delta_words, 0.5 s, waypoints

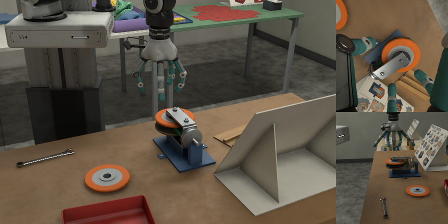R -22 460 1091, 0 100 0, 93 1 36, 91, tips 0 -55 146, 113 -36 129, 31 42 147, -31 42 147, -112 -36 129. Camera 664, 0 45 89, 100 -1 0

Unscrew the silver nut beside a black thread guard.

R right 45 down 35 away 15 ccw 2 close 34t500519490i500500500m490486490r510486490l500499500
